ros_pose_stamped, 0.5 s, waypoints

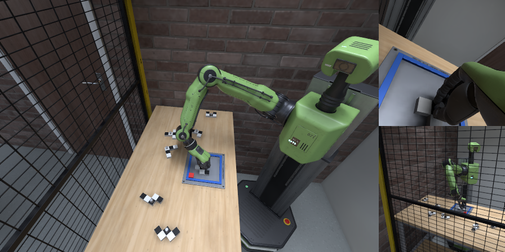R 398 -285 36, 5 6 -100, -41 91 3, 6, tips 15 37 125, 24 58 125, 6 58 126, -10 40 63. Base. Camera 785 82 803, -47 -57 -67, -77 63 0
pose: {position: {x: 0.3981, y: -0.2853, z: 0.0361}, orientation: {x: -0.207, y: 0.977, z: 0.024, w: 0.033}}
gripper: {position: 0.0060}
thumb: {thumb_x: 0.0152, thumb_y: 0.0367, thumb_z: 0.1248}
index: {index_x: 0.0236, index_y: 0.0575, index_z: 0.1253}
middle: {middle_x: 0.0063, middle_y: 0.0580, middle_z: 0.1258}
ring: {ring_x: -0.0100, ring_y: 0.0402, ring_z: 0.0628}
base: {forward: 0.0000, left: 0.0000, turn_left: 0.000}

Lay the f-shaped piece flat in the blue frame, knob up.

pose: {position: {x: 0.3983, y: -0.2855, z: 0.0356}, orientation: {x: -0.206, y: 0.978, z: 0.030, w: 0.031}}
gripper: {position: 0.0114}
thumb: {thumb_x: 0.0153, thumb_y: 0.0334, thumb_z: 0.1248}
index: {index_x: 0.0239, index_y: 0.0609, index_z: 0.1256}
middle: {middle_x: 0.0063, middle_y: 0.0611, middle_z: 0.1262}
